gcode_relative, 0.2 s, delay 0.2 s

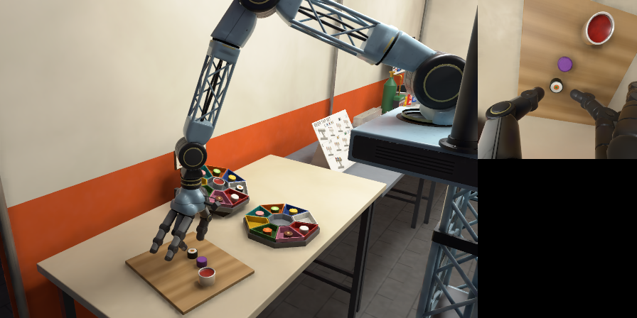R 570 386 75, -1 3 -100, -5 100 3, 48, tips 0 -37 176, 30 125 157, 0 35 178, -30 124 157. Camera -190 1100 717, 59 -73 -34, -77 -64 1

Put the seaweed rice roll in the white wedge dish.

G91 G1 X0.4 Y-0.2 Z-9.9 A0.0 B0.0 C0.0 S48.3
